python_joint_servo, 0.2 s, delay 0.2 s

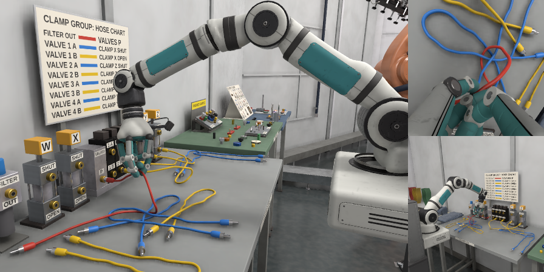R joints -7 47 69 13 77 -66, 660 135 109, -24 19 -95, 37 93 9, 12, tips 0 -6 145, -20 7 93, 16 22 147, -6 8 147, 12 4 124. Torso joints 670. Base. Camera 159 806 393, 40 -89 -22, -91 -41 1
arm.servo_j([-0.130, 0.812, 1.212, 0.228, 1.343, -1.153])
arm.gripper.move(0.012)
arm.move_thumb(0.000, -0.006, 0.145)
arm.move_index(-0.020, 0.007, 0.093)
arm.move_middle(0.016, 0.022, 0.147)
arm.move_ring(-0.006, 0.008, 0.147)
arm.move_little(0.012, 0.004, 0.124)
torso.move(0.670)
base.move(0.000, 0.000, 0.000)

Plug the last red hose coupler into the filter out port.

arm.servo_j([-0.113, 0.808, 1.240, 0.209, 1.372, -1.286])
arm.gripper.move(0.011)
arm.move_thumb(0.000, -0.006, 0.146)
arm.move_index(-0.020, 0.007, 0.094)
arm.move_middle(0.016, 0.021, 0.146)
arm.move_ring(-0.005, 0.007, 0.147)
arm.move_little(0.013, 0.004, 0.124)
